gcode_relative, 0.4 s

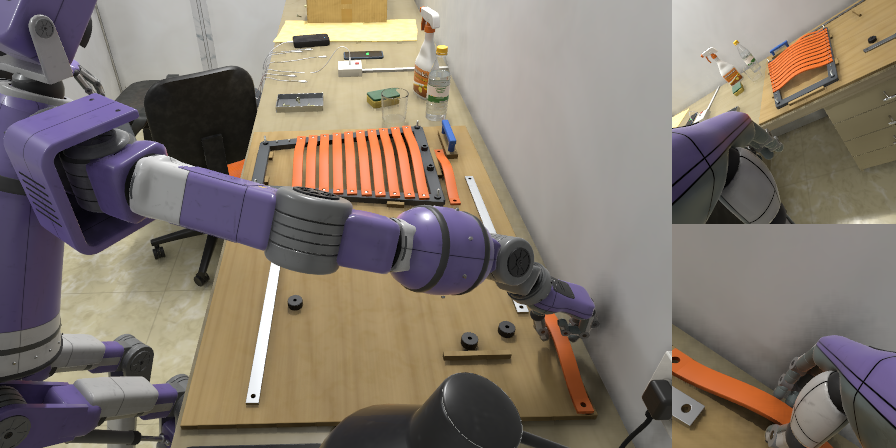R 456 -759 811, 8 -10 -99, 61 -78 13, 26, tips 15 26 125, 23 68 125, 6 68 125, -10 40 66. L 304 357 986, 0 0 -100, -82 57 0, 96, tips 15 12 123, 21 -106 124, 4 -106 125, -13 -107 122. Base. Camera -205 -832 1479, 62 50 -61, 61 -79 -3

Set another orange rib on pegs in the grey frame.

T1 G91 G1 X0.0 Y0.0 Z0.0 A0.0 B0.0 C0.0 S6.7
T1 M100 (thumb) 0.1 1.7 -0.7
T1 M100 (index) 0.1 -1.0 -0.8
T1 M100 (middle) 0.0 -1.0 -0.7
